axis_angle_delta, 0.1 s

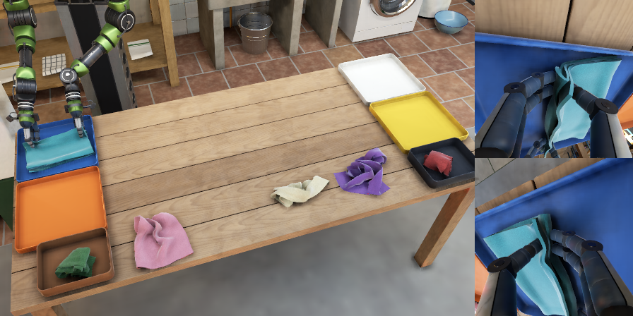R 524 -151 35, 29 0 -96, -95 -8 -29, 7, tips 0 -21 145, 12 3 146, -12 2 146. L 465 35 34, 30 0 -95, 90 34 28, 8, tips 0 20 146, 12 -5 147, -12 -6 147. Base. Camera 1847 720 1393, -67 0 -74, 0 100 0

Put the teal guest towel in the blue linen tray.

right position: -0.4 -0.1 0.0; gripper: 0.0; thumb: 0.0 0.5 -0.1; index: 0.0 -0.1 -0.1; middle: 0.0 -0.2 -0.1
left position: -0.4 0.0 0.0; rotation: 0.03 1.00 0.00 0.6; gripper: 0.0; thumb: 0.0 -0.7 -0.2; index: 0.0 0.4 -0.2; middle: 0.0 0.4 -0.2
base: 0.0 0.0 0.0
